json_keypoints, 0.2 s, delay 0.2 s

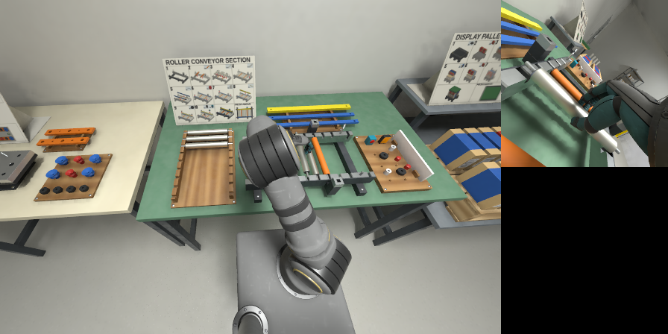R 460 -87 897, 0 -30 -95, -1 -95 30, 20, tips 14 22 104, 20 55 106, 6 55 105. Base. Camera 11 154 1466, 57 -4 -82, -7 -100 0
{"arm": {"points": [460.5, -50.2, 1011.1, 460.2, -67.6, 890.7, 459.9, -105.7, 902.9], "thumb": [13.6, 22.3, 104.3], "index": [20.1, 54.8, 105.7], "middle": [5.5, 54.9, 105.1]}, "base": [0.0, 0.0, 0.000]}

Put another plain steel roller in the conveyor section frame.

{"arm": {"points": [458.9, -48.9, 986.5, 460.0, -74.7, 868.7, 459.9, -98.5, 876.6], "thumb": [15.4, 35.3, 100.5], "index": [19.0, 47.1, 103.6], "middle": [5.2, 49.7, 103.3]}}
